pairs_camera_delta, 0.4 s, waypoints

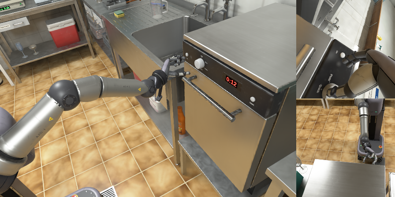R 151 -134 865, 98 -13 12, -17 -84 52, 60, tips 13 3 105, 20 75 106, 5 76 105, -8 34 56. Camera 717, -13 -75 -64

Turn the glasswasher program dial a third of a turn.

position x=+7 y=+5 z=-14 rotation rx=-13.7 ry=+3.0 rz=-5.7 grip=-13 thumb thumb_x=+0 thumb_y=+2 thumb_z=+0 index index_x=-1 index_y=-2 index_z=+0 middle middle_x=+0 middle_y=-2 middle_z=+1 ring ring_x=+0 ring_y=+0 ring_z=+0
